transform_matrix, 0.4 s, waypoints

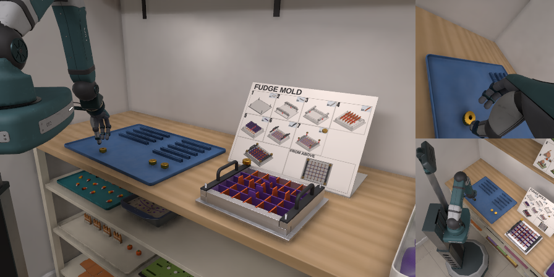R 121 483 911, 0 0 -100, 16 99 0, 35, tips 15 22 124, 24 72 125, 6 72 125. Base. Camera 437 -696 1309, 6 94 -33, 100 -7 0
matrix: -0.987 0.158 -0.001 0.121 0.158 0.987 0.002 0.483 0.001 0.002 -1.000 0.911; gripper: 0.035; thumb: 0.015 0.022 0.124; index: 0.024 0.072 0.125; middle: 0.006 0.072 0.125
base: 0.000 0.000 0.000

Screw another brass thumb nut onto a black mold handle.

matrix: -0.987 0.158 -0.001 0.121 0.158 0.987 0.001 0.483 0.001 0.001 -1.000 0.880
